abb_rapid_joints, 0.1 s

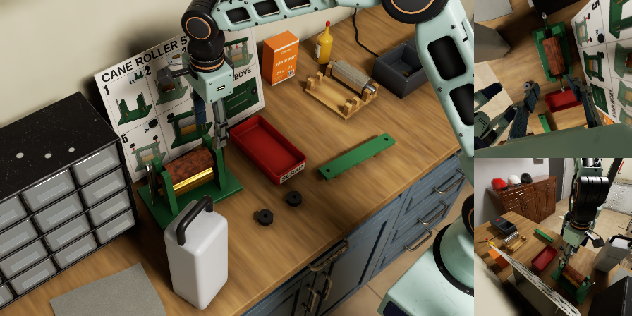R joints 9 43 33 83 -25 62 -50, 582 123 1034, -1 0 -100, 98 -18 0, 68. Torso joints 430. Base. Camera -9 615 1876, 45 -44 -77, -68 -73 1
MoveAbsJ [8.9,42.6,33.4,82.8,-24.9,62.4,-50.3], vmax, fine, tool0;
g_MoveTo 68.3;
Set_torso [430.1];
Set_base [0.0,0.0,0.0];

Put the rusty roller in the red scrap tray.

MoveAbsJ [4.0,46.6,32.6,76.3,-25.7,64.3,-48.2], vmax, fine, tool0;
